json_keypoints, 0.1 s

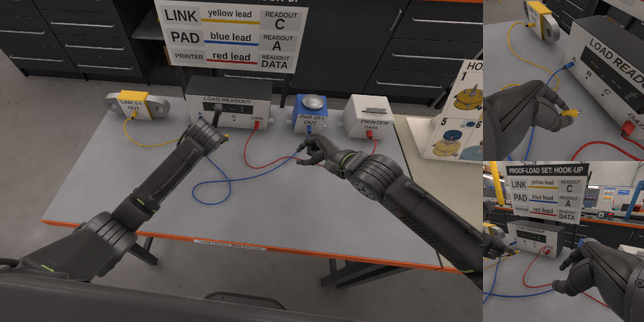R 499 -103 988, 14 62 -77, 98 0 18, 11, tips 12 22 105, 13 56 106, 6 36 62, -8 34 55, -18 33 50. L 588 123 916, 50 -53 -68, -31 -85 43, 2, tips 12 -29 104, 14 -50 106, 6 -37 54, -8 -36 48, -18 -34 44. Base. Head 7 56. Camera 124 8 1487, 56 7 -83, 12 -99 0
{"right": {"points": [482.0, -177.5, 1080.3, 483.4, -103.2, 984.8, 514.2, -103.3, 990.3], "thumb": [12.4, 22.4, 104.7], "index": [13.1, 56.3, 105.8], "middle": [5.5, 36.4, 62.2], "ring": [-8.3, 33.7, 55.2], "little": [-17.8, 32.8, 49.8]}, "left": {"points": [528.2, 187.0, 998.5, 584.3, 113.6, 921.0, 591.1, 132.2, 911.5], "thumb": [12.4, -28.9, 104.4], "index": [14.0, -50.0, 105.9], "middle": [5.7, -36.9, 54.0], "ring": [-8.3, -35.6, 47.9], "little": [-18.0, -34.2, 43.6]}, "base": [0.0, 0.0, 0.000], "head": [0.119, 0.970]}

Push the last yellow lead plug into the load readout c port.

{"right": {"points": [482.1, -177.6, 1080.2, 483.5, -103.2, 984.7, 514.3, -103.4, 990.2], "middle": [5.5, 36.4, 62.3], "little": [-17.7, 32.8, 49.9]}, "left": {"points": [522.2, 186.9, 990.6, 582.8, 108.2, 922.5, 586.6, 124.0, 910.6], "thumb": [13.4, -37.9, 102.4], "index": [14.0, -42.0, 102.9], "middle": [5.7, -37.6, 53.2], "ring": [-8.5, -35.8, 47.6], "little": [-18.0, -35.2, 42.9]}, "base": [0.0, 0.1, 0.000]}
